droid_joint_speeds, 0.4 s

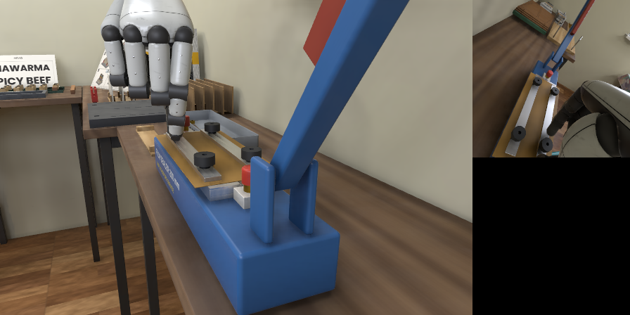R joints -14 4 92 -77 124 70, 520 -26 102, 0 -1 -100, -19 -98 1, 19, tips 21 39 177, 21 96 179, 9 62 101, -14 58 88, -31 56 81. Torso joints 204. Base. Camera 411 -507 205, 37 88 -31, 92 -39 0

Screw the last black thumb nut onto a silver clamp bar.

[-0.01, -0.34, 0.36, 0.30, -0.77, -0.29, 0.87, 0.000, 0.000, 0.000, 0.000, 0.000, 0.000, 0.000, -0.001, 0.005, 0.000, 0.000, 0.007, 0.001, -0.003, 0.004, 0.000, 0.000, 0.000, 0.000]
